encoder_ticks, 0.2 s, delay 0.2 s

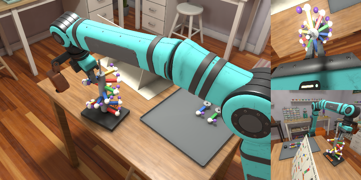R joints -22 17 78 -14 88 -74, 782 239 967, 4 -24 -97, -99 -13 0, 11. Camera 107 462 1524, 64 -39 -66, -52 -86 0
1794,2242,2940,1892,3048,1203,11

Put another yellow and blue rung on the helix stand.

1793,2243,2940,1890,3048,1204,31
